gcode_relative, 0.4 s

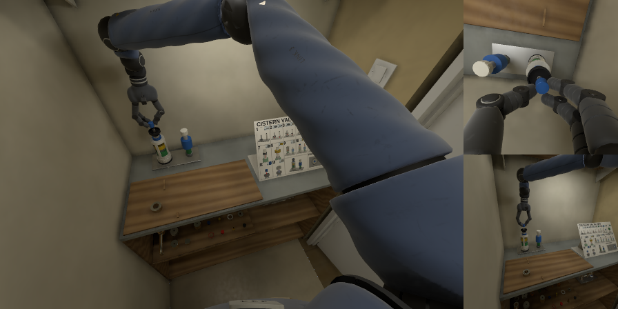R 886 217 1083, 3 7 -100, -15 99 7, 10, tips 0 -17 176, 15 20 178, -15 11 176. Camera 139 -17 1542, 70 -14 -70, -19 -98 0

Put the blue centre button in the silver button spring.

G91 G1 X1.0 Y-2.7 Z-9.6 A0.3 B1.1 C0.0 S0.1
